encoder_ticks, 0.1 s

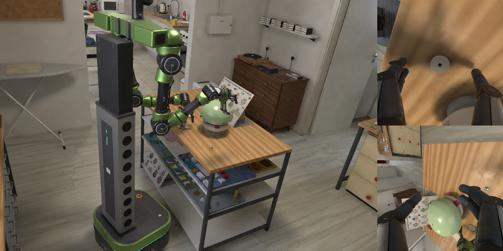R joints 26 -11 141 25 -55 155, 500 -361 327, 61 -12 -78, -78 0 -62, 72, tips 0 -45 145, 12 44 147, -12 44 147. L joints -31 5 90 -29 -67 -131, 503 19 36, 0 0 -100, 98 22 0, 126, tips 0 72 146, 12 -71 147, -12 -71 147. Torso joints 717. Base. Camera -932 -1410 1093, 63 62 -47, 73 -68 9
2349,1926,3656,2334,1417,3814,72,0,-45,145,12,44,147,-12,44,147,1690,2103,3072,1718,1290,561,126,0,72,146,12,-71,147,-12,-71,147,717,0,0,2048

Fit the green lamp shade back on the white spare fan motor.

2349,1926,3656,2334,1417,3814,73,0,-45,145,12,44,147,-12,44,146,1690,2103,3064,1716,1296,565,106,0,61,146,12,-60,147,-12,-60,147,717,0,0,2048
